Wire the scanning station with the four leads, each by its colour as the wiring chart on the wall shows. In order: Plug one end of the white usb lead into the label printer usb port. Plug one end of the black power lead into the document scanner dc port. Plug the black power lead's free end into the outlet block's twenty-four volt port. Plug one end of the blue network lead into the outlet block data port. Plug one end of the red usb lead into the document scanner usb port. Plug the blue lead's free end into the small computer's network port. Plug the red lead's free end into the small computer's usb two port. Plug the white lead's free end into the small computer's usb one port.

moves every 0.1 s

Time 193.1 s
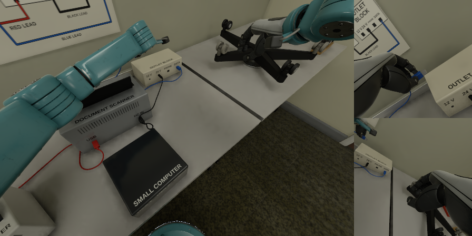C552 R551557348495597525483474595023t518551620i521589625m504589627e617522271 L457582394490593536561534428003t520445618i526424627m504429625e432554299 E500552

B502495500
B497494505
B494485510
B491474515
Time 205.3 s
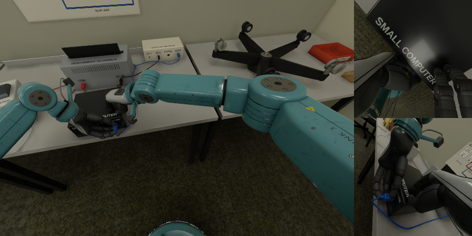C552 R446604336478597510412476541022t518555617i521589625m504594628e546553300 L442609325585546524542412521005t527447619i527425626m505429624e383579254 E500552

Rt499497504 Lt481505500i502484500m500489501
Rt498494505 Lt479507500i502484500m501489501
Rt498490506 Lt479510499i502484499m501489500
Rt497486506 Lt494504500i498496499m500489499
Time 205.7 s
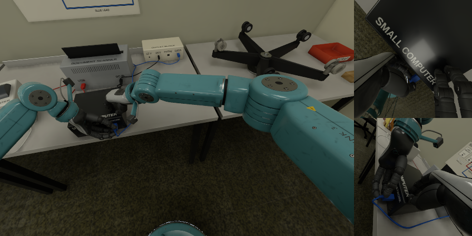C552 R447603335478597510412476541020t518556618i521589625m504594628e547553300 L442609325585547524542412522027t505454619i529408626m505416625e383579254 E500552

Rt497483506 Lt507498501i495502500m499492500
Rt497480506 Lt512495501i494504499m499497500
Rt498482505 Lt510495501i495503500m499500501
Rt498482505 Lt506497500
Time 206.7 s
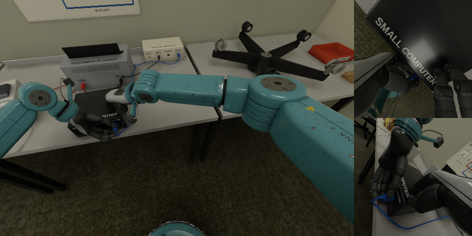C552 R446604335478597510412476541023t518554617i521589625m504595628e546553300 L442609325585546524542412522022t518449620i521412626m504412625e383579254 E500552

Rt499496505
L500501500
Rt498493505
Rt498489506 L500501501
Rt497485506
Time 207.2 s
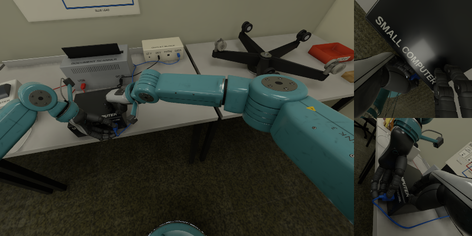C552 R447603335478597510412476541021t518556618i521589625m504595628e547553300 L442609325585546524542412522022t518449620i521412626m504412625e383579254 E500552

Rt497482506
R500509501t498480506 L496499499
R502505501t498479506 L490494494
R505500502t498479506e503505500 L485488487500502501500
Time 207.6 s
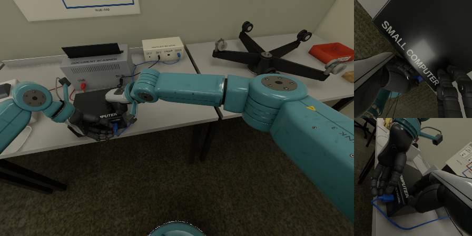C552 R447603335478597510412476541026t518551618i521589625m504595628e547553299 L440607322585547524542412522022t518449620i521412626m504412625e382578252 E500552

R509496502t498481506e508506500 L486483481499506504500
R513493504t498488504 L492480481498510506500
R516491505500501500500t499500501 L500479486498513508500
R519489506500502501500t500510499 L506480492499515510500e503488521
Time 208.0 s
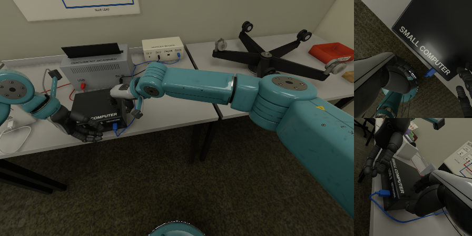C552 R452599337479597510412477542038t516539623i521589625m504595628e552553300 L437599315583555510554417516022t518449620i521412626m504412625e378572252 E500552

R522489507499504501500t501512498 L509480497499517510500e505484527
R524489507499505502500t501509498 L509481501499517510500e505480529
R524491507499506503500 L509482503500516510500e506478529
R526492507498507503500 L508483505501516510500e507478527
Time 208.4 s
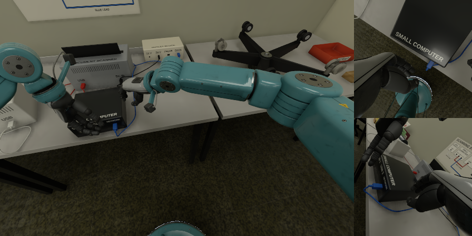C552 R462595340476597510417474549027t517550621i521589625m504595628e562552301 L440591314573567491568426501022t518449620i521412626m504412625e380564263 E500552

R527493507498508503500 L508484505502517510500e508478525
R526493507499509504500 L508485506502517510500e509477523
R525494507499509504500 L507485506503516510500e509476521
R525495507499509504500 L507485507504516510500e509475519
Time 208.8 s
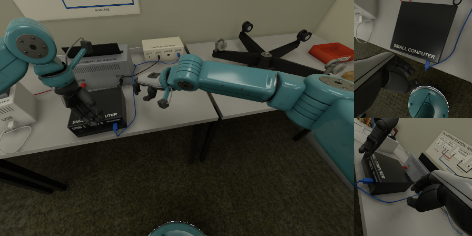C552 R473592343472595512425471560027t518550620i521589625m504595628e573553300 L443585317558578478576438481022t518449620i521412626m504412625e384555274 E500552

R526495508499509503500 L507486507504516509500e509475517
R526495508499508503500 L508486507504516509500e509474515
R525495507499508503500 L507487506505516509500e508474512
R523496506499507503500 L507487507506516508500e507473510
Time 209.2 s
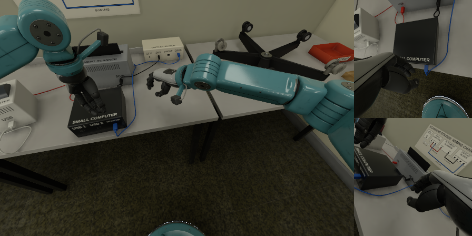C552 R483590346470594514434469568027t518550620i521589625m504595628e582554297 L445580319543586471577449462022t518449620i521412626m504412625e387544280 E500552

R520497505500506503500 L506487507507516508500e507473508
R519498505500505503500 L506487507507516508500e507473506
R518497505500504502500 L506487507507516507500e505473503
R516497505500503501500 L505487506507516507500e504473501
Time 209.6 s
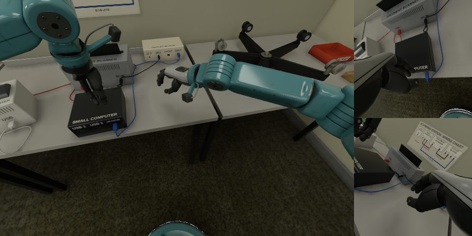C552 R492588349467593516441466573027t518550620i521589625m504595628e589555294 L447574322524593472569464437022t518449620i521412626m504412625e390532283 E500552

R514498505500503501500 L505488507508516507500e504475500
R511498504 L505488508509516506500e503481499
R506499501 L505488508509516505500
L504489508509516505500
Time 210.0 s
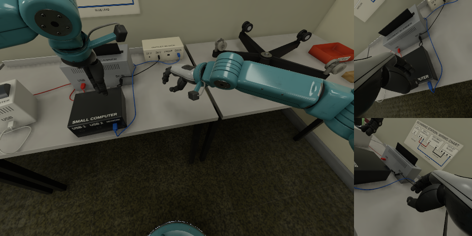C552 R496587350467593517443466574027t518550620i521589625m504595628e592555293 L449569326509598481554479418022t518449620i521412626m504412625e392524283 E500552

L504489508509516505500
L504489508509517504500
L504489509510516503500
L503489510510516503500
